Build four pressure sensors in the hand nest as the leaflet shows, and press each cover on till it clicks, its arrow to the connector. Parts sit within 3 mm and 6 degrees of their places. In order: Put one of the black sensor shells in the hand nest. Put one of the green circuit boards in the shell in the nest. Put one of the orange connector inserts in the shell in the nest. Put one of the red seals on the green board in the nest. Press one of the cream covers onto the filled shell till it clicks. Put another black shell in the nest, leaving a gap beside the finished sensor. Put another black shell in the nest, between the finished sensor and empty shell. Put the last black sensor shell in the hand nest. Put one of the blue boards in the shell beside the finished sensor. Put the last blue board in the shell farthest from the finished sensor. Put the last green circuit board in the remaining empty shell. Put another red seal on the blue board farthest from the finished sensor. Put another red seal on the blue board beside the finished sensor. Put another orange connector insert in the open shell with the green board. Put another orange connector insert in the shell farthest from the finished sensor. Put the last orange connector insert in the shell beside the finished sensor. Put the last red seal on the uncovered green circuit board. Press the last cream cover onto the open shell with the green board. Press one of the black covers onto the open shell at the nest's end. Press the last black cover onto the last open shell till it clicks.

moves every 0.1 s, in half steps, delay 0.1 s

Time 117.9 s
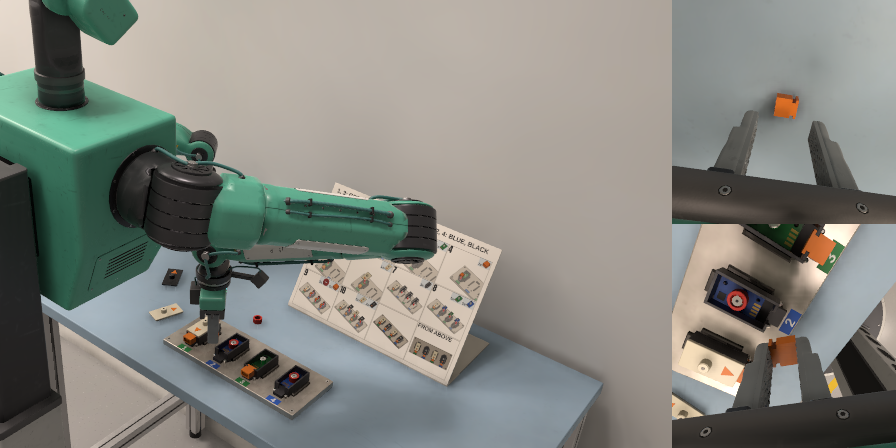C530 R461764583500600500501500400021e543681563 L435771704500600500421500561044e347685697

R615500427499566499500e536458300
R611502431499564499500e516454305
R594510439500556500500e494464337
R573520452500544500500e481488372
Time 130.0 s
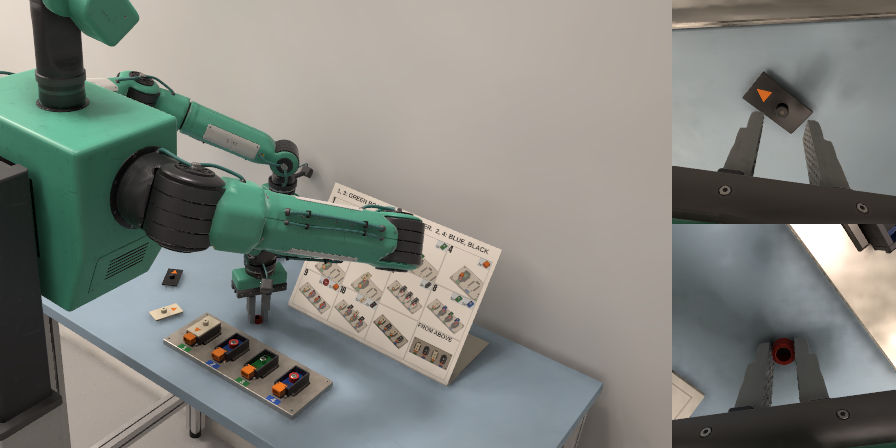C530 R477782627500600500409500459019e539689568 L484770700500600500566500425035e399679687

R499494499
R497472497
R499444493500498500500e513466496
R502422470500490500500e523452481
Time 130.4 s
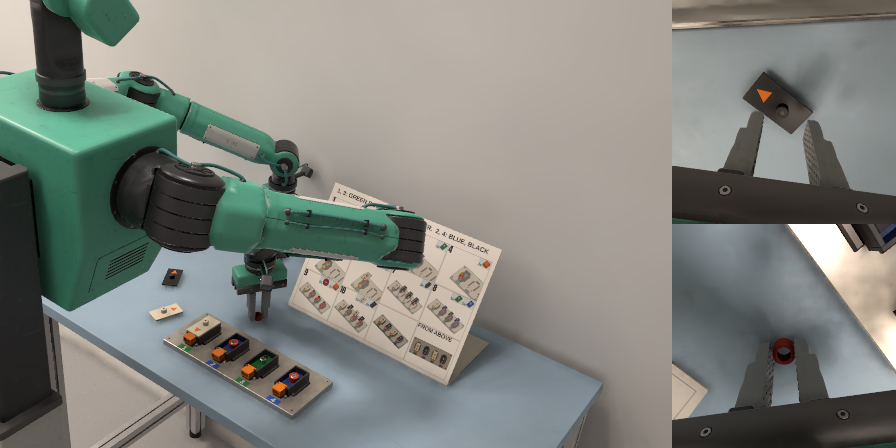C530 R477778627500600500409500459019e539688568 L485770700500600500566500425035e399679687

R507416444500480500500e532444461
R511440410500468500500
R514472384499460501500
R516492372497456500500
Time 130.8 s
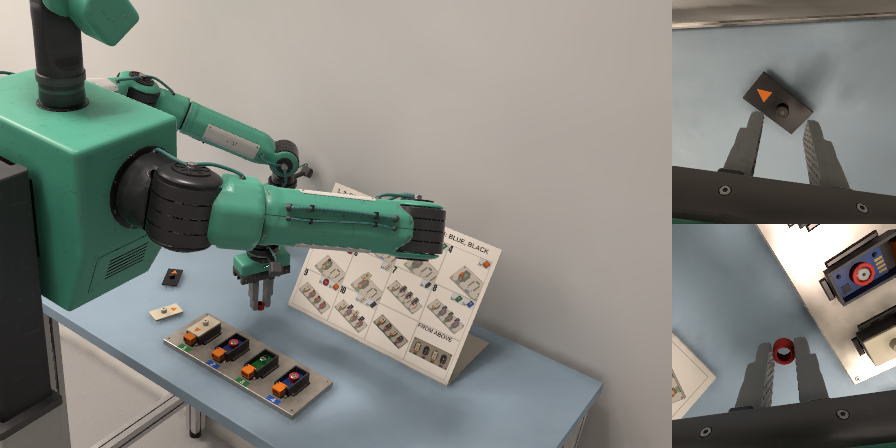C530 R479764609500600500419500441019e548677554 L484770700500600500566500425035e399679687

R516500377499456499500 L499498499
R513512397499462499500e516488421
R508524418499470501500e507496438
R504534452497484500500e504508466
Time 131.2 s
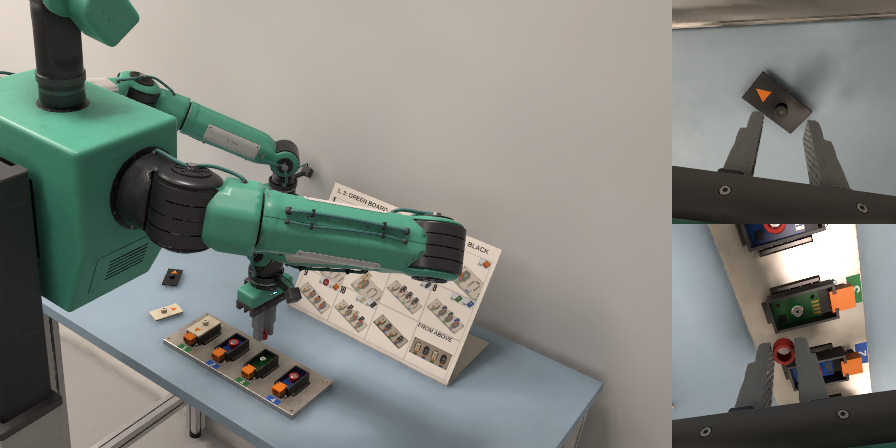C530 R482766589500600500437500422019e551675540 L485770700500600500566500425035e399679687

R501536480499494499500e499516493
R499522496e497512506
R497506500500500500500e498502504
hold
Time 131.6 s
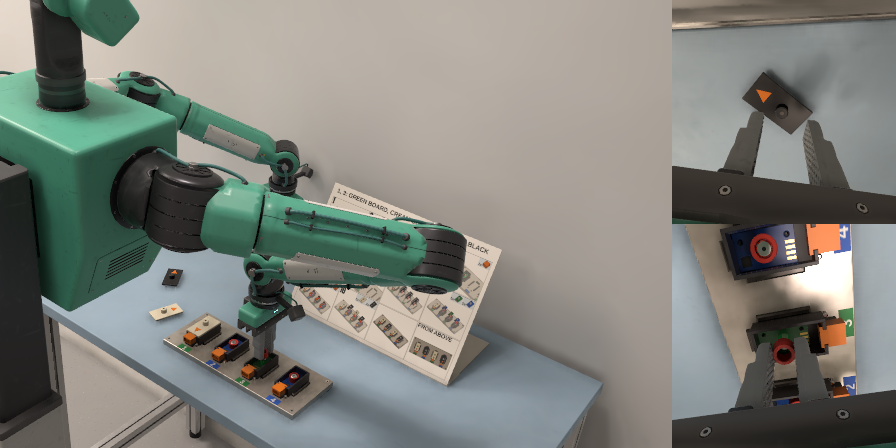C530 R483772585500600499441500419019e551677535 L485770701500600500566500425035e399679686

hold
R499504499
R499508499497498500500
R497510500
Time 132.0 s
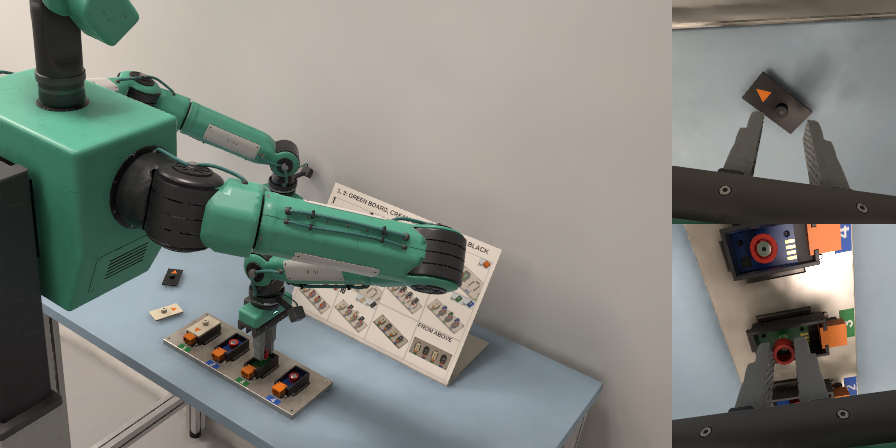C530 R483772584500600499441499419019e551677535 L485770700500600500566500425035e399679686

R497510500
R497512500
R499512499
R499510499
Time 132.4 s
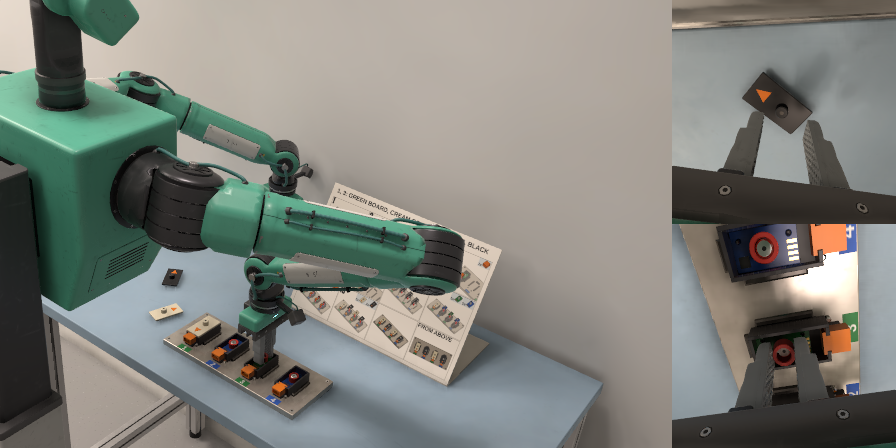C530 R483775585500600498442498419018e550678537 L485770700500600500566500425035e399679686

R499508499
R496504498
hold
hold
R497498500501500501500
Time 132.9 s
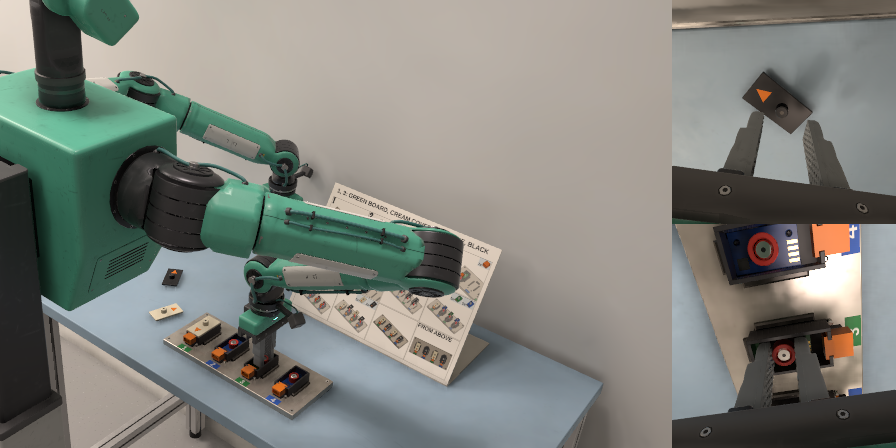C530 R483776585500600498442499419019e550679537 L485770700500600500566500425035e399679686

R497494500501500501503
hold
hold
hold
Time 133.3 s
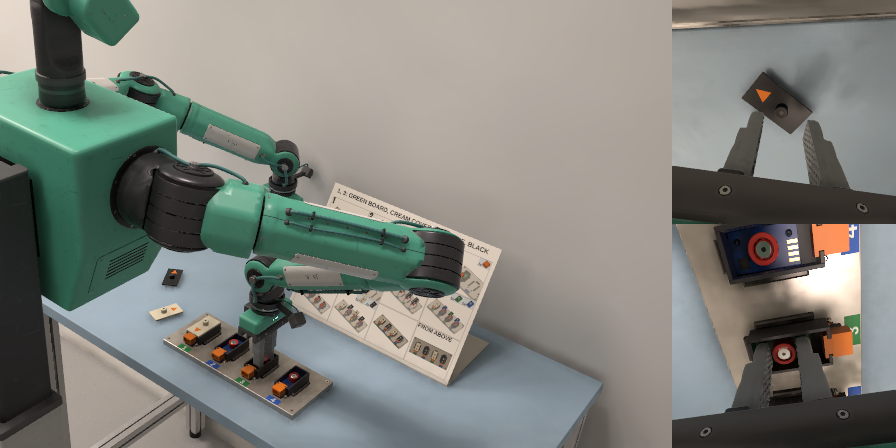C530 R483776585499600499442499419022e550679536 L485770700500600500566500425035e399679686

hold
hold
R496498498501500499505
hold
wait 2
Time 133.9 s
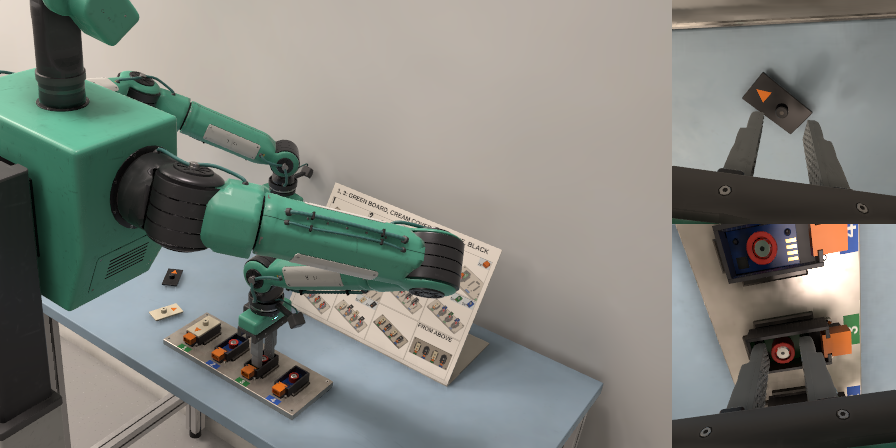C530 R483776584500600500442499419027e550679536 L485770700500600500566500425035e399679686

R496484501
R493458504
R470446520500498500500e500478538
R432454545500492500500e486496596
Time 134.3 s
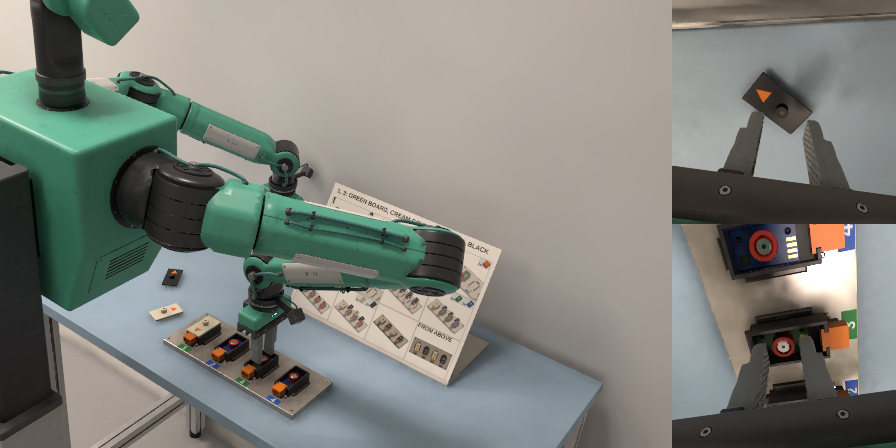C530 R483772585500600500442500419027e551677536 L485770700500600500566500425035e399679686

R403472570499488499508e468522638
R392486581500488500500e451530649
R388496582500490500500
R385498579500488500500
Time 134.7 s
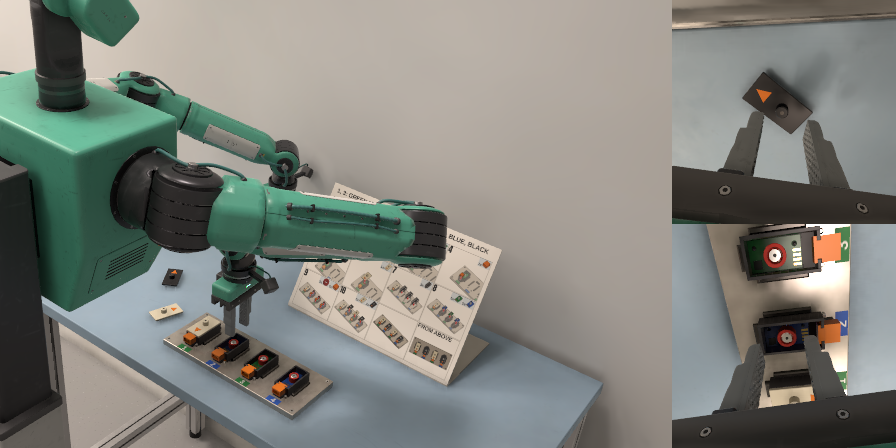C530 R463765600500600500448500414035e541682568 L485771701500600500566500425035e399679687

R386498578500488500500
R389498578501488501500e414520612
R399500574501490501500
R412504564503490500500
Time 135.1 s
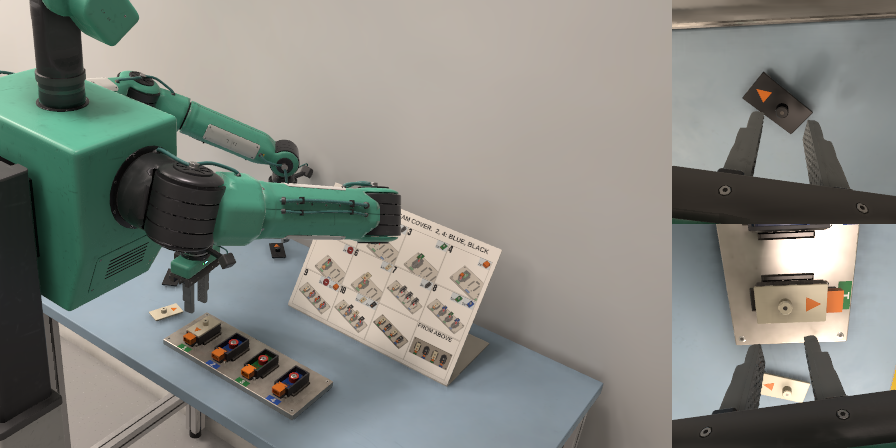C530 R439765617500600499456499410035e522687593 L484770700500600500566500425035e399679687

R435512545
R457520530501496501500
R478520515
hold
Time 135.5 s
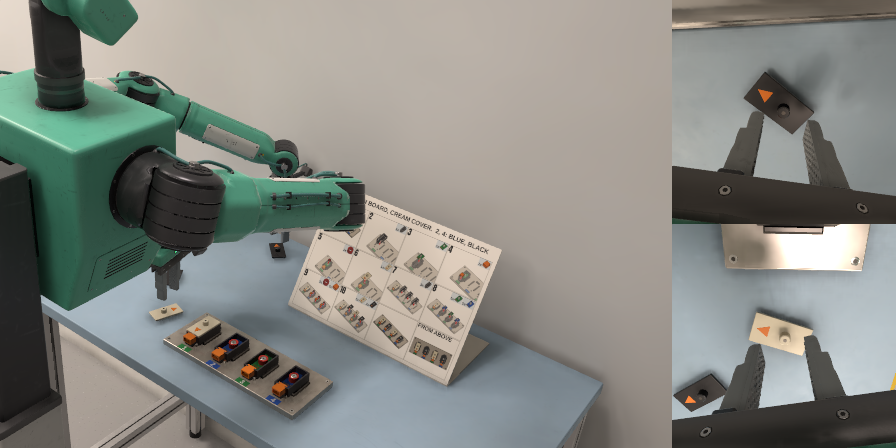C530 R427768626500600500459500409035e513690600 L484770701500600500566500425035e399679687

hold
R500498497
hold
hold
